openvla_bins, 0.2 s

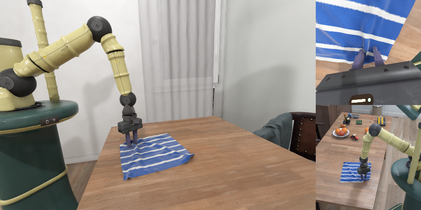R -128 192 702, 5 98 20, -73 18 -66, 27. Camera 339, -5 -98 -21

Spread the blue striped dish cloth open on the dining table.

129 128 128 129 128 128 46
